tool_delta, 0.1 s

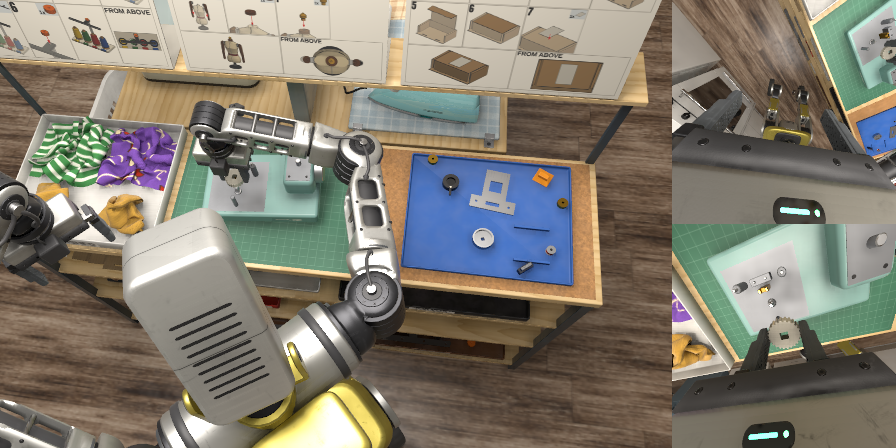R -296 1083 607, 1 100 0, 99 -1 -15, 41. L -469 814 321, 0 100 0, 80 0 60, 110. Base. Camera 1236, -6 91 41, 100 7 0

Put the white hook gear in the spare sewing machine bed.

R500463503501500489490 L500500500500500500500 B500500500
